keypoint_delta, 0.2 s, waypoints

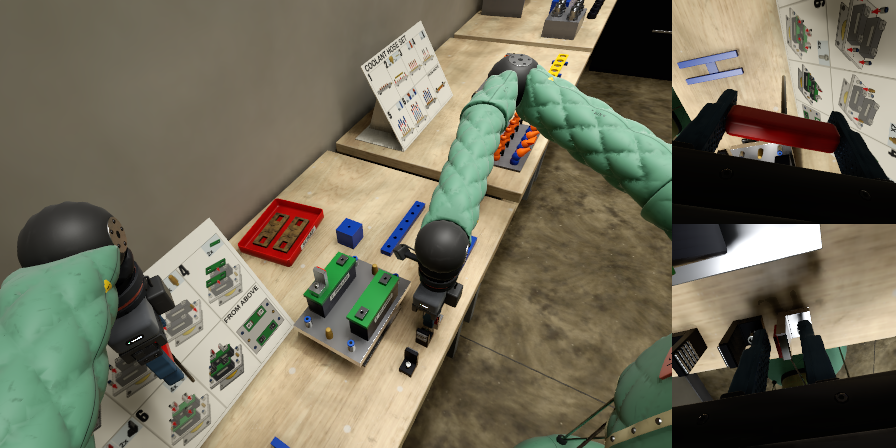R 124 697 430, 0 100 0, 55 0 84, 28. L -285 458 256, 0 100 1, -53 -1 85, 83. Base. Camera 738, -7 70 72, 99 11 0

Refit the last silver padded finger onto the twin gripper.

R500500500514500522486500478 L500500500512500481487500520 B500500500
